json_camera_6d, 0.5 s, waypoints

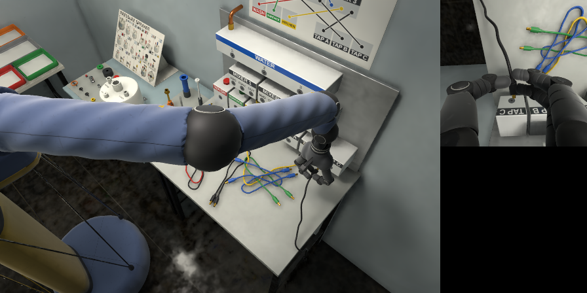R 331 105 1146, 9 57 82, -64 -60 49, 4, tips 0 -16 158, 15 6 161, -15 15 161. Base. Camera 1961, -6 -60 -80
{"arm": {"position": [0.331, 0.105, 1.146], "rotation": [-0.766, 0.563, -0.311, -0.637, -0.597, 0.488], "gripper": 0.004, "thumb": [0.000, -0.016, 0.158], "index": [0.015, 0.006, 0.161], "middle": [-0.015, 0.015, 0.161]}, "base": [0.000, 0.000, 0.000]}

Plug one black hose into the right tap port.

{"arm": {"position": [0.359, 0.130, 1.203], "rotation": [-0.765, 0.566, -0.307, -0.637, -0.595, 0.490], "gripper": 0.000, "thumb": [0.000, -0.006, 0.152], "index": [0.015, -0.003, 0.155], "middle": [-0.015, 0.003, 0.155]}, "base": [0.000, 0.000, 0.000]}
